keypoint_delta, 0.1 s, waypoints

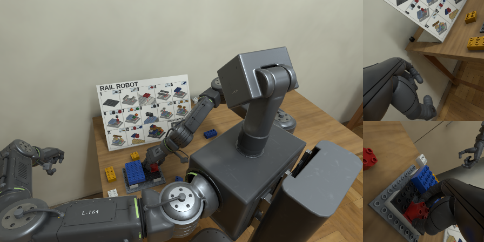R -80 738 588, -11 96 26, -93 -1 -36, 24, tips 12 21 104, 19 58 105, 5 57 105, -9 36 47, -18 35 42. L -431 690 530, 0 100 0, -15 0 -99, 16, tips 14 -20 91, 14 -59 92, 5 -37 63, -8 -34 55, -18 -33 50. Base. Camera 789, 3 64 76, 100 -4 0

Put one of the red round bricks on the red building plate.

R500503499486500496513501506t502524492i499488497m501489496r501499500l501498502 L500500501502500500501500500t500500501i500501500m500500500r500500500l501500500 B500500500
